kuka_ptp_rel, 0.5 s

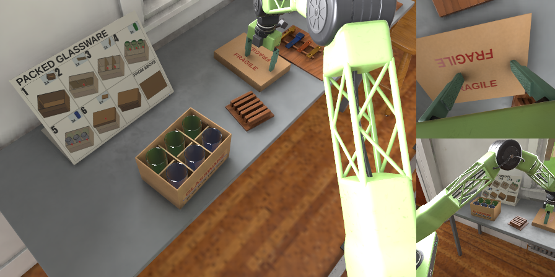R joints -8 52 75 0 53 53, 1020 129 46, 0 0 -100, -71 -71 0, 102. Torso joints 555. Base. Camera 89 356 907, 56 -2 -83, -3 -100 1

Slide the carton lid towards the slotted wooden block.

PTP_REL {A1 2.71, A2 -4.80, A3 11.97, A4 0.19, A5 -7.31, A6 -2.32}
GRIP(104.0)
